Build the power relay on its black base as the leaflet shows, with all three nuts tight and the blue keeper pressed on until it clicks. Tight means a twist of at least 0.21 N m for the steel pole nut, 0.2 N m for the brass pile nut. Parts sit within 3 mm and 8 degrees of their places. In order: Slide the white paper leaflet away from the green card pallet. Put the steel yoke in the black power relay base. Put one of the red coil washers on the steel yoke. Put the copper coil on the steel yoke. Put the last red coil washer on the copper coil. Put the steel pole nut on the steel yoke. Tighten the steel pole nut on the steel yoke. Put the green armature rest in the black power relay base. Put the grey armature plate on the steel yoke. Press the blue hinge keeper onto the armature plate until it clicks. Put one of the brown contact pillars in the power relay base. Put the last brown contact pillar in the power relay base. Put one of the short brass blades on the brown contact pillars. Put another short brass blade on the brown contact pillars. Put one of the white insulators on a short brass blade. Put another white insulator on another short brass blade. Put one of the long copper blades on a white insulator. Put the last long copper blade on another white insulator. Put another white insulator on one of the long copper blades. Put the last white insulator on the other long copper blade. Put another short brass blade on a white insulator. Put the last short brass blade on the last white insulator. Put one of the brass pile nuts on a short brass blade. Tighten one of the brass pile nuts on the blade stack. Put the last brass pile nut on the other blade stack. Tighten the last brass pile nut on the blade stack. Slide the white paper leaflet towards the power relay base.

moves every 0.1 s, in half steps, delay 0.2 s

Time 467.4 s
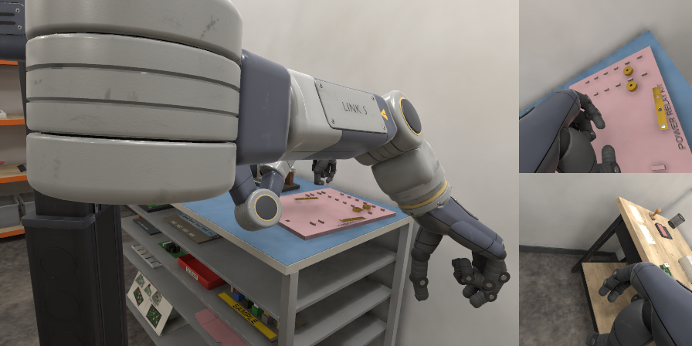C514 R563562352501600500600499497049t515514625i524579626m506578625r490540566l479540560e485501293 L552577522500600500448500415013t517473606i517433608m507457574r490460566l479461559e502573452

L474530580502438499500
L474532583501438502500
L475530584501440502500
L475528577500448500500
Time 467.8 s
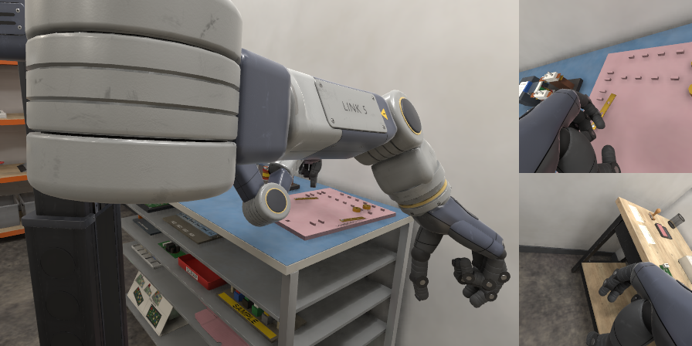C514 R563562352501600500600499497049t515514625i524579626m506578625r490540566l479540560e485501293 L546585543500600500499500400013t517473606i517433608m507457574r490460566l479461559e509569457

L477524566502460499500
L483518550502472499500
L490512531500484500500
L495504513500494500500
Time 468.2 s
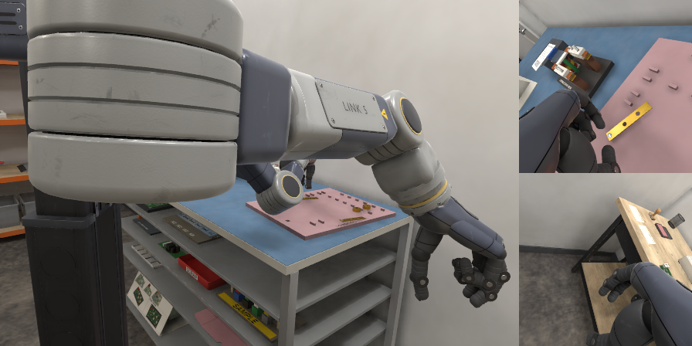C514 R563562353501600500600499497049t515514625i524579626m506578625r490540566l479540560e485501293 L542590557500600500529500404013t517473606i517433608m507457574r490460566l479461559e515565466

hold
hold
hold
L506516506
